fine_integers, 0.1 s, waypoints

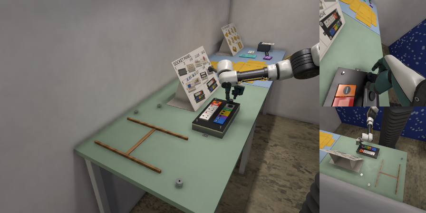R 248 -639 71, -1 0 -100, -84 -55 0, 23, tips 14 20 124, 15 74 125, 7 43 70, -10 40 60, -22 40 55. Base. Camera 667 354 599, -2 -87 -48, -100 5 -4
24799,-63935,7069,-27643,14914,114,2340,1399,2030,12403,1458,7427,12482,680,4311,6957,-999,4032,6030,-2204,4032,5452,0,0,0

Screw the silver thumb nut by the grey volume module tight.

24799,-63935,7269,-30490,7586,79,2416,1396,2025,12398,1441,7492,12478,583,4367,7280,-1008,4035,6457,-2089,3907,5918,-1,1,1
